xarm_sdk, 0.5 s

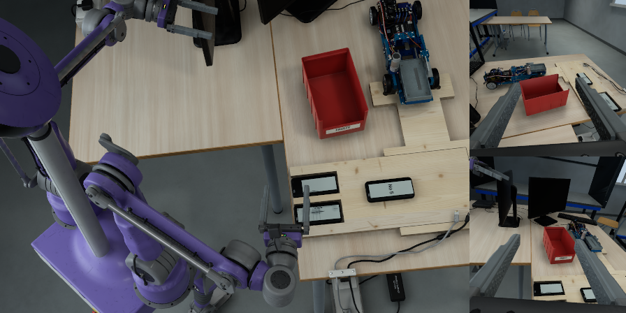R 243 -375 402, 80 58 -18, 59 -80 5, 80. L 494 93 408, 50 -82 -27, -83 -54 11, 80. Camera -141 -775 1719, 25 38 -89, 65 -75 -13
right.set_servo_cartesian([242.6, -375.0, 401.7, 165.1, -79.1, 51.1])
right.set_gripper_position(850)
left.set_servo_cartesian([493.7, 93.3, 407.6, 157.9, -73.2, -35.7])
left.set_gripper_position(850)

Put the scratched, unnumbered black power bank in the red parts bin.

right.set_servo_cartesian([243.8, -375.4, 365.1, 164.8, -79.2, 51.4])
left.set_servo_cartesian([494.2, 93.2, 408.1, 157.9, -73.4, -35.7])
